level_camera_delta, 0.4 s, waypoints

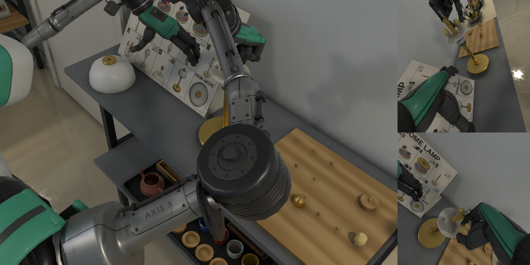R 82 525 722, 1 100 -1, 69 0 73, 11, tips 15 28 124, 15 63 126, 7 45 63, -10 42 56, -22 42 51. L -85 618 882, -3 100 -2, -96 -3 29, 96, tips 15 36 106, 21 -130 107, 4 -130 108, -12 -130 105, -30 -123 86. Base. Camera 770, 1 71 71, 100 -1 0

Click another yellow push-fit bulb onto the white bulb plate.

R521490477500500500514t500491500i500511500m500500504r500500503l500498503 L499499500500499500500t500500500i500499500m500500499r500499500l499498497 B500500500
